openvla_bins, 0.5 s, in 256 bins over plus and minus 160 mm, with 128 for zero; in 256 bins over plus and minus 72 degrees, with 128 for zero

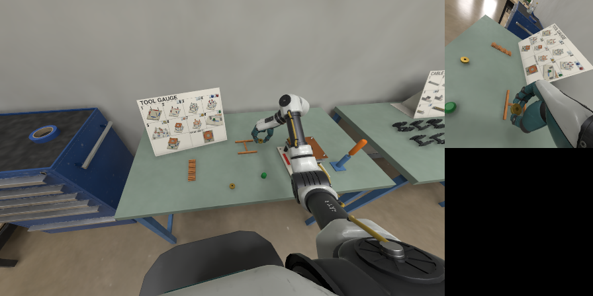R 192 -40 741, 0 66 75, -98 -16 14, 19, tips 15 29 124, 24 64 126, 6 63 125, -10 42 56, -22 42 51. Base. Head -12 48. Camera 1502, 0 -66 -75

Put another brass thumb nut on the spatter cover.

161 96 133 128 124 123 12 128 128 128 128 128 128 128 128 128 127 129 127 128 128 128 128 128 128 128 128
